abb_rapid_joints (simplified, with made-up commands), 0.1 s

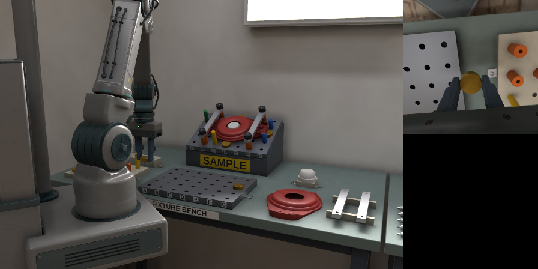R joints -32 18 28 129 -13 36 31, 263 311 97, 0 1 -100, -62 79 1, 33. Torso joints 500. Base. Camera -140 -925 455, 44 87 -22, 90 -45 0
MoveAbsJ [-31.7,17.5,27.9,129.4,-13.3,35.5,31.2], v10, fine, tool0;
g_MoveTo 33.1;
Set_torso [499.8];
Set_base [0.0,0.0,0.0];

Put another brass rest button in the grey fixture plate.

MoveAbsJ [-23.8,14.9,27.1,133.4,-11.8,33.8,21.8], v400, fine, tool0;
g_MoveTo 0.0;
Set_base [-0.1,0.0,0.0];
